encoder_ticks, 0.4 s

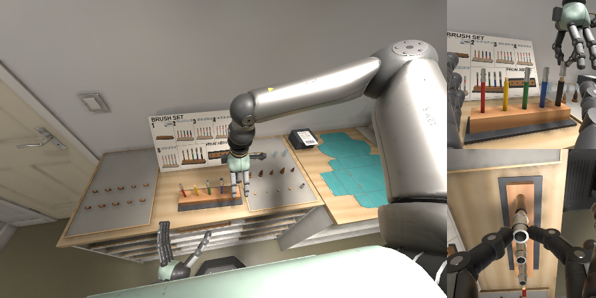R joints 109 27 -112 120 -71 8 0, 436 -104 188, 1 0 -100, -100 -1 -1, 13, tips 0 -17 144, 23 80 145, 0 13 146, -23 79 145. L joints -62 -8 2 120 -40 44 67, 268 94 164, 90 -32 31, -33 -94 0, 126, tips 0 76 145, 23 -74 147, 0 -74 147, -23 -74 147. Torso joints 834. Base. Head -8 48. Camera 130 -12 699, 66 -9 -74, -14 -99 0
3294,2359,776,3408,1246,2145,2049,13,0,-17,144,23,80,145,0,13,146,-23,79,145,1345,1952,2072,3409,1597,2553,2813,126,0,76,145,23,-74,147,0,-74,147,-23,-74,147,834,0,0,2048,1957,2595

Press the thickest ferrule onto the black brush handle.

3288,2359,773,3406,1248,2138,2046,0,0,-10,142,23,79,145,0,3,142,-23,79,145,1345,1952,2072,3409,1597,2553,2813,126,0,76,145,23,-74,147,0,-73,147,-23,-73,147,834,0,0,2048,1957,2595
